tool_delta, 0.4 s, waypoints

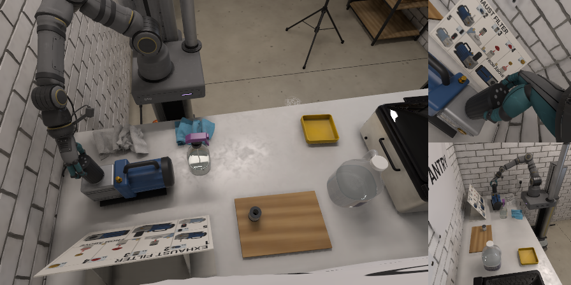R -408 695 335, -1 100 0, 16 0 -99, 50, tips 12 6 105, 18 69 105, 3 69 105. Base. Camera 923, -1 86 51, 100 2 0

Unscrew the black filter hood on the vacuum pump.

R498497500499501395485t500529495i499477496m501487497 B500500500
